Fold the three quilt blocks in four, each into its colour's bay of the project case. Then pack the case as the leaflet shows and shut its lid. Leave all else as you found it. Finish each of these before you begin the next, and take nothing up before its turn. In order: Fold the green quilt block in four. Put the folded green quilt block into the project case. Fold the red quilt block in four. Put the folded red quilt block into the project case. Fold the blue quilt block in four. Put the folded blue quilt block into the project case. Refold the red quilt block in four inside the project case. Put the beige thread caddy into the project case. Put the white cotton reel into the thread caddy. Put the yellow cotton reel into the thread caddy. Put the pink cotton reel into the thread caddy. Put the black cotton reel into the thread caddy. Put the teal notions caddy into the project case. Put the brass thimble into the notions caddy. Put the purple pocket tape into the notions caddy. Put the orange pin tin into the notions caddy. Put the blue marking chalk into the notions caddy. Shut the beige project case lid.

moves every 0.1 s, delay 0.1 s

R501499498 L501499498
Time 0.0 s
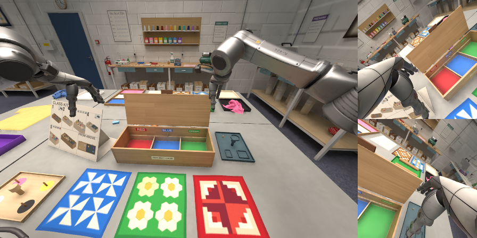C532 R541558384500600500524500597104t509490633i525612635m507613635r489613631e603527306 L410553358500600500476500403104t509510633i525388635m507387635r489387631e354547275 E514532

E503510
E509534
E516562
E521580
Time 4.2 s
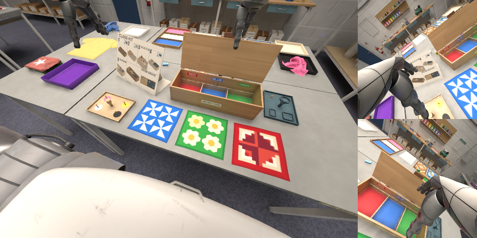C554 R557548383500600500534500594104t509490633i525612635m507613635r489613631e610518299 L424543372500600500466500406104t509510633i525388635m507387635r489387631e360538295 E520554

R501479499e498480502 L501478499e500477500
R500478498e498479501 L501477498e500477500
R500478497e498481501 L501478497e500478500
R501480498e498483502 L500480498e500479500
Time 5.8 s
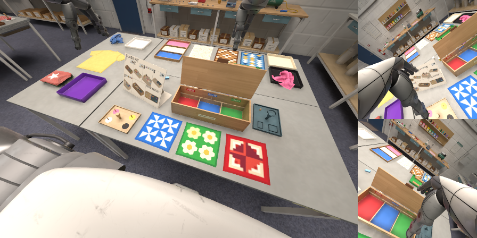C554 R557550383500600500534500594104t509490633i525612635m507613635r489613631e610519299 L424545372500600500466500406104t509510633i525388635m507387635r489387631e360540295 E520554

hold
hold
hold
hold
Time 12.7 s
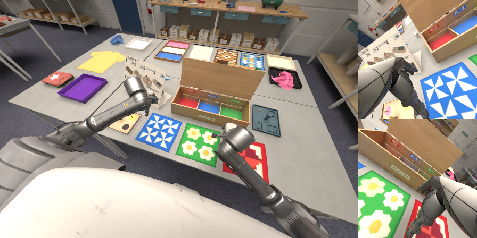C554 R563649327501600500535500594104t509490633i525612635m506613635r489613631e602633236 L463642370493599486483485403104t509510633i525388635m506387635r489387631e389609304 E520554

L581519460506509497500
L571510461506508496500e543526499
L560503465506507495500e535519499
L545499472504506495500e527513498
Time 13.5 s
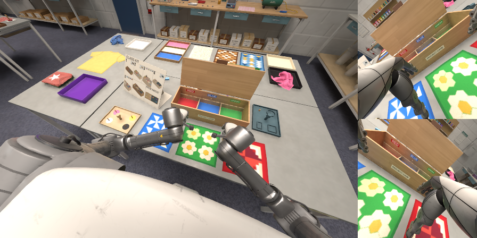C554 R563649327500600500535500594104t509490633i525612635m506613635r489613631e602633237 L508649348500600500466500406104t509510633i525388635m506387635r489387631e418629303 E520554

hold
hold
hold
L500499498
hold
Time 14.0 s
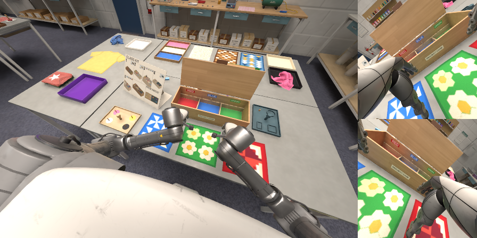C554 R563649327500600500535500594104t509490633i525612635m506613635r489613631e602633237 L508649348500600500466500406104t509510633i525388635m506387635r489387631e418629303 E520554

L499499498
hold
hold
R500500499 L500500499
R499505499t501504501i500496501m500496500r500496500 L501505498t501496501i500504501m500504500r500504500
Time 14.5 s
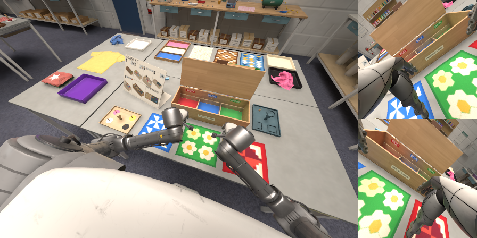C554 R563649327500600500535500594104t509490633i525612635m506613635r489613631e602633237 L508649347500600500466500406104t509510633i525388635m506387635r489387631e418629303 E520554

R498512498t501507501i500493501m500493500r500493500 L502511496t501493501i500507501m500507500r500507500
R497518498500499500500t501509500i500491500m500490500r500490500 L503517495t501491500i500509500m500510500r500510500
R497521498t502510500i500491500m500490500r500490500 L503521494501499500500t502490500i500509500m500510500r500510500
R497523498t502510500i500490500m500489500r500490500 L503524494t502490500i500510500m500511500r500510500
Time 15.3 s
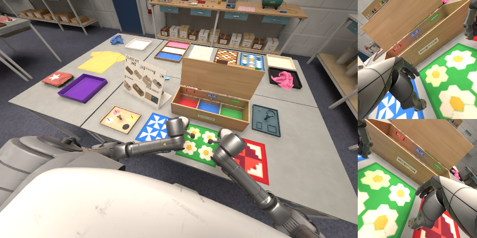C554 R561664326500600499533501594065t512510634i525591636m506591635r489592631e600635231 L510664344500600500467500406065t512490634i525409636m506409635r489408631e419632296 E520554

R497523498500499500500t500502500m500499500 L503523494500499499500t500498500m500501500
R497518498t501515499i500493499m500495499 L502518495t501485499i500506499m500505499
R498513498t500501500i500499500m500499500 L502514495501499500500t500499500i500501500m500501500
R499507498t500506500i500496500m500497500 L501507497t500494500i500504500m500503500
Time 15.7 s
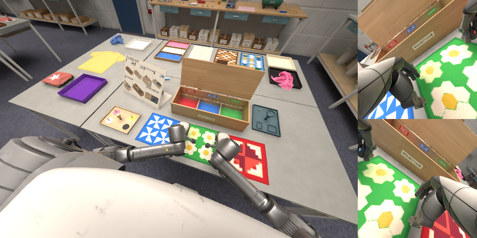C554 R560674326500600499532501595054t513517634i525586636m506587635r489587631e599636228 L511674342500600500468500405054t513483634i525413636m506413635r489413631e419634292 E520554

Rt499495500i500503500m500501500 L500502499500500500500t499505500i500498500m500499500
Rm500501500 Lm500499500
hold
hold
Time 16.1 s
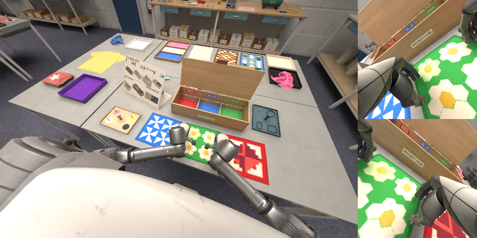C554 R560676326500600499532501595053t513517634i525586635m506586635r489587631e599636227 L512676342500600500469500405053t513483634i525414635m506414635r489413631e420635291 E520554

Rt500499500 Lt500501500
R499499500
L500499499
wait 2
R500501499 L500501499
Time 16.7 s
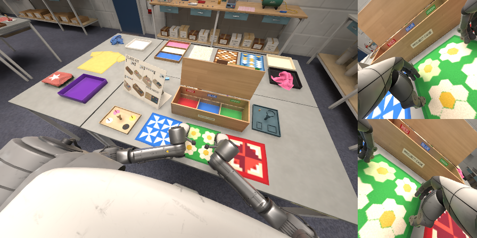C554 R560676326500600499532501595056t513515634i525587635m506587635r489587631e598636228 L512676342500600500469500405055t513485634i525414635m506413635r489413631e420635291 E520554

R500502499 L500502499
R500503500 L500504500
R500504500 L500505500
R500505499 L500505500
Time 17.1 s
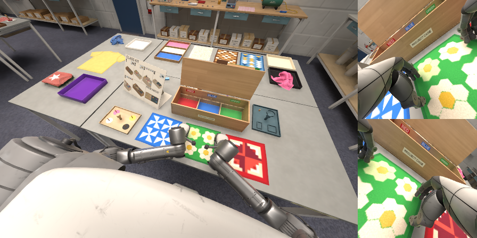C554 R560677327500600499532500595056t513515634i525587635m506587635r489587631e598636228 L512677342500600500469500405055t513485634i525414635m506413635r489413631e420635291 E520554

R499506499 L500505499
R499506499 L499505499
R500505499 L499505499
R500504499 L500504500
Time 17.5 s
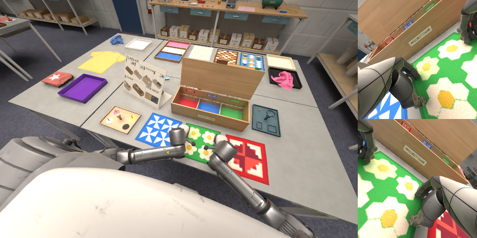C554 R560680326500600499532500595056t513515634i525587635m506587635r489587631e598636227 L512680342500600500469500405055t513485634i525414635m506413635r489413631e420635290 E520554

R500503499 L500503499
hold
hold
hold
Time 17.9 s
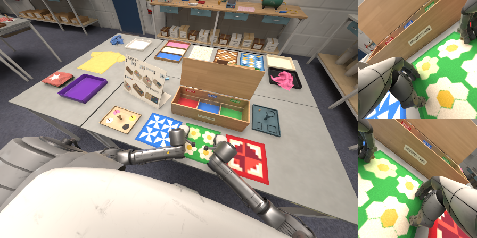C554 R560681327500600500532500595056t513515634i525587635m506587635r489587631e597637227 L512681342500600500469500405055t513485634i525414635m506413635r489413631e420635290 E520554

Rt501503500i500497500m500497500r500497500 Lt501497500i500503500m500503500r500503500
Rt501505500i500495500m500496500r500495500 Lt501495500i500505500m500505500r500505500
R500502499m500496500r500495500 L499502499r500505500
Rt501504500i500495500m500496500r500495500 Lt501496500i500505500m500504500r500505500
Rt501504500i500495500m500496500r500495500 L499502499t501496500i500505500m500504500r500505500
Ri500495500m500496500r500495500 Li500505500m500504500r500505500
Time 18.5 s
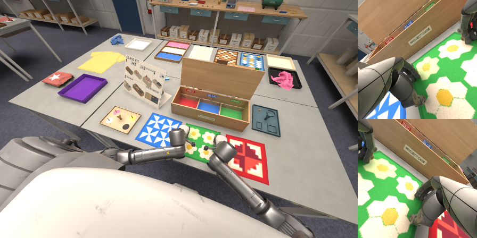C554 R560681327500600500532500595048t513519634i525583635m506582635r489581631e598637227 L512681343500600500469501405047t513481634i525417635m506418635r489418631e420635290 E520554

Rt501504500i500495500m500496500r500495500 Lt501496500i500505500m500504500r500505500
Ri500495500m500496500r500495500 Li500505500m500504500r500505500
Rt501504500i500495500m500496500r500495500 Lt501496500i500505500m500504500r500505500
Rt501504500i500495500m500496500r500495500 Lt501496500i500505500m500504500r500505500
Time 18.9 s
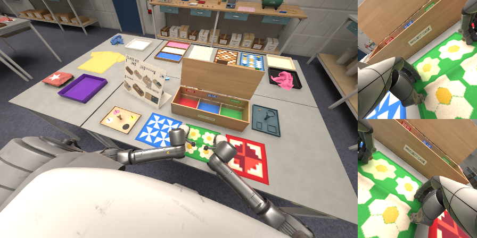C554 R560681327500600500532500595040t514522634i525579635m506577635r489575631e597637227 L512681343501600500469501405038t514477634i525422635m506423635r489425631e420635290 E520554

Ri500495500m500496500r500495500 Li500505500m500504500r500505500
Rt501504500i500495500m500496500r500495500 Lt501496500i500505500m500504500r500505500
Rt501504500i500495500m500496500r500495500 Lt501496500i500505500m500504500r500505500
Rt501504500i500495500m500496500r500495500 Lt501496500i500505500m500504500r500505500
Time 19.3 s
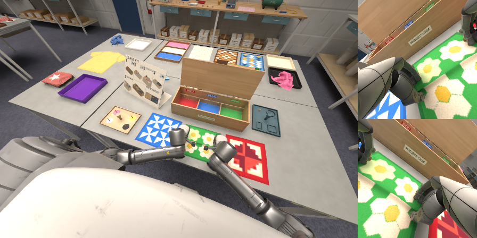C554 R560681327500600500532500595031t515526634i525574635m506572635r489568631e598637227 L512681343501600500469501405030t515473634i525427635m506429635r489432631e420635290 E520554

Rt501504500i500495500m500496500r500495500 Lt501496500i500505500m500504500r500505500
Rt501504500i500495500m500496500r500495500 Lt501496500i500505500m500504500r500505500
Rt501504500i500495500m500496500r500495500 Lt501496500i500505500m500504500r500505500
Rt501504500i500494500m500496500r500495500 Lt501496500i500505500m500504500r500505500
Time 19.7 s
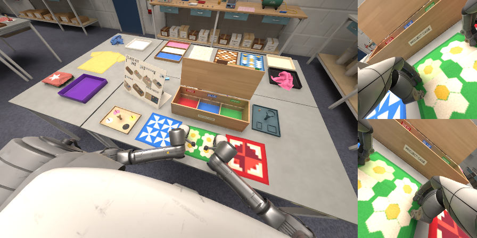C554 R560681327500600500532500595021t515530634i525569636m506567635r489562631e598637227 L512681343501600500469501405020t515469634i525432636m506434635r489438631e420635290 E520554

Rt501504500i500494500m500496500r500495500 Lt501496500i500505500m500504500r500505500
Rt501504500i500494499m500496500r500495500 Lt501496500i500506500m500504500r500505500
Rt501504500i500494499m500496500r500494500 Lt501496500i500506500m500504500r500505500
Rt501505500i500495500m500496500 Lt501496500i500506500m500504500r500504500
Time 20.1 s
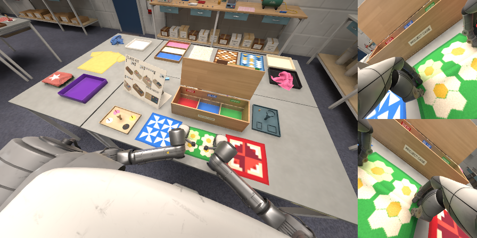C554 R560681327500600500532500595011t516534634i525562636m506562635r489556632e598637227 L512681343501600500469501405010t516464634i525438636m506439635r489444632e420635290 E520554

Rt501505500i500496500m500496500 Lt501495500i500506499m500504500
R500503500t501505500i500496500m500495500 Lt501495500i500506499m500504500
Rt501506500i500495500m500495500 Lt501496500i500506499m500504500
Rt501506500i500495500m500495500 Lt500499500m500505500
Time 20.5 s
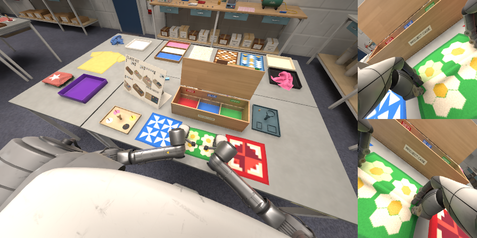C554 R560681327500600500532500595003t516538635i525557635m506557635r489551632e598637227 L512681343500600500469500405002t516462635i526444636m506443635r489448632e420635290 E520554

Rt501504499i499498499m500499499 Lm500505500
Rt503523492i497489496m500494497 Lt503478493i496511496m500506497
Rt505539481i495481491m499489494 Lt505460482i494520491m499510494
Rt507546472i493475486m499486492 Lt507450471i492527485m499513491
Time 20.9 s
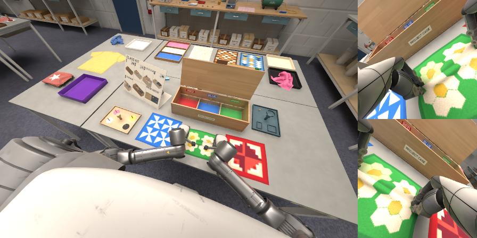C554 R560681327500600499532501595000t517542634i525552635m506554635r489551632e598637228 L512681343500600500469500405000t516462635i525446636m507447636r489448632e420635290 E520554

Rt506542474 Lt507451471
Rt506540475 Lt507451471
Rt505539476m500487493 Lt507452472
Rt506540475 Lt507452472
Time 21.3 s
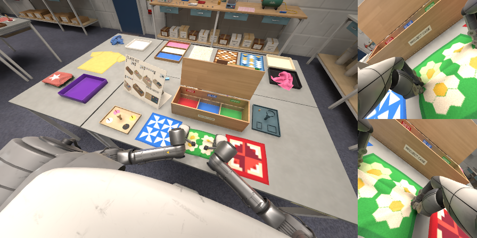C554 R560681327500600500532500595000t518548633i525552635m505552635r489551632e598637227 L512681343500600500469500405000t517460635i525446636m504446636r489448632e420635290 E520554

Rt506540475 Lt507452472
Rt506540475m499487493 Lt507452472
Rt506540475m499486492 Lt507452472
Rt506540475 Lt507452472
Rt506540475 Lt507452472
